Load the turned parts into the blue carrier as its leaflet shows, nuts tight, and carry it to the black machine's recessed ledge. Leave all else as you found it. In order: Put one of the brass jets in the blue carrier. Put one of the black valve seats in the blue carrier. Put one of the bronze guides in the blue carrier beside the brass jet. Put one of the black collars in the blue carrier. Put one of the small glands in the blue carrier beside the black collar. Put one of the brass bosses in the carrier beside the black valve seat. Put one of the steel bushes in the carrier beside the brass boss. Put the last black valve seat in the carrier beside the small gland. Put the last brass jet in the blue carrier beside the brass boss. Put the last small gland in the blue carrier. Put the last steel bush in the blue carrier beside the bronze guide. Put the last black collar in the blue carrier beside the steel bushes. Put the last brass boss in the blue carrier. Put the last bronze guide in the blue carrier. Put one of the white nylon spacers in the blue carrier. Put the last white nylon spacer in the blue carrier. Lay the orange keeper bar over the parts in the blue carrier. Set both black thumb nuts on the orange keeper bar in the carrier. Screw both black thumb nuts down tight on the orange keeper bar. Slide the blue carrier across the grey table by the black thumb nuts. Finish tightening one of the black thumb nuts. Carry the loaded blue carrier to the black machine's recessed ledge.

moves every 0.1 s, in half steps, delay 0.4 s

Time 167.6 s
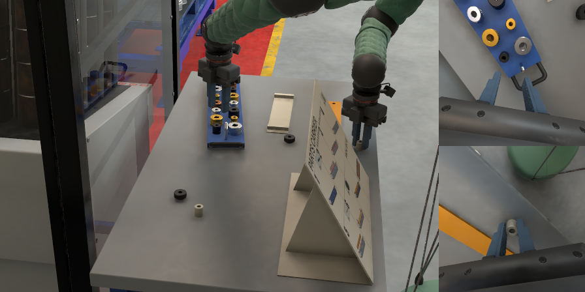C528 R595730684500600500571500430019e630683804 L499705687500600500571500430039e539591585

R468400535500500500500e453458526 L484496384
R450428559e443428556 L485498386
R433456577e455418574 L484498384
R426482589 L485496386
R425494590 L486496383e538496442
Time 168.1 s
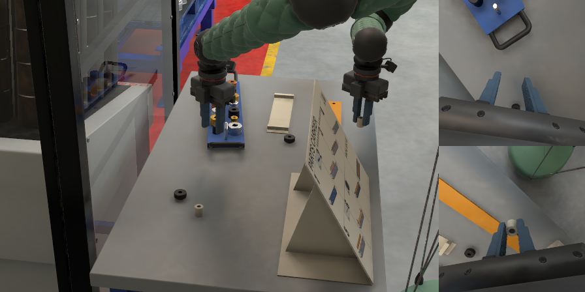C528 R594710686500600500572500430019e625680805 L496705657500600500571500430039e547588561

R423498591 L487496382e536494448
R425496587 L485498386
R422498589 L487514392
R420498590 L488536405
R420498590 L495548437
